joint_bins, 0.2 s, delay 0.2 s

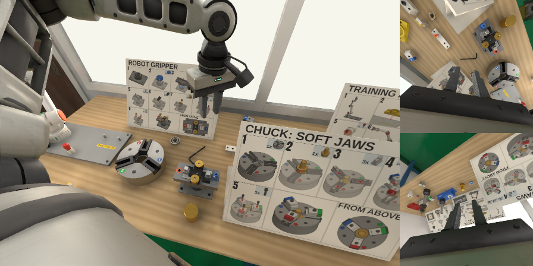R joints 108 117 -69 137 100 -89 21, 280 -411 331, 57 0 -82, 0 100 0, 26. L joints 123 41 -117 109 109 -80 116, 419 176 243, 3 3 -100, -82 57 -1, 30. Torso joints 474. Base. Head 29 46. Camera 111 39 499, 61 34 -72, 48 -88 0

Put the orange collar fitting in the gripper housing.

128 128 128 128 128 128 128 61 128 126 128 123 131 127 135 69 128 128 128 128 128 128
